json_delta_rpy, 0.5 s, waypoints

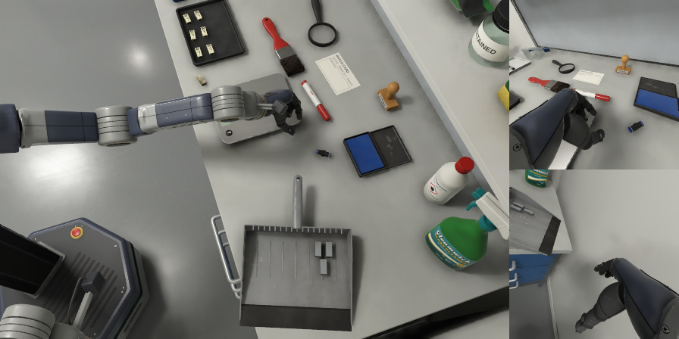R 592 5 174, 0 0 -100, 100 0 0, 96, tips 15 -12 123, 21 106 124, 4 106 125, -13 107 122, -28 104 102. L 607 632 57, 50 1 -87, 3 -100 0, 18, tips 15 -24 125, 15 -70 125, 6 -43 74, -10 -40 66, -21 -39 60. Camera 781 114 979, -21 35 -91, 89 45 -2

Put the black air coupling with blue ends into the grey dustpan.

{"right": {"position": {"x": 0.0, "y": 0.2, "z": -0.5}, "rotation": {"roll": 0.0, "pitch": -0.1, "yaw": 0.0}}, "left": {"position": {"x": 68.5, "y": -17.3, "z": -14.9}, "rotation": {"roll": 0.1, "pitch": -4.9, "yaw": 1.0}, "thumb": {"thumb_x": 0.1, "thumb_y": 0.2, "thumb_z": 0.0}, "index": {"index_x": 0.2, "index_y": 0.6, "index_z": 0.2}, "middle": {"middle_x": -0.1, "middle_y": 0.0, "middle_z": 0.1}, "ring": {"ring_x": -0.1, "ring_y": -0.1, "ring_z": -0.7}, "little": {"little_x": 0.3, "little_y": 0.1, "little_z": -0.7}}}
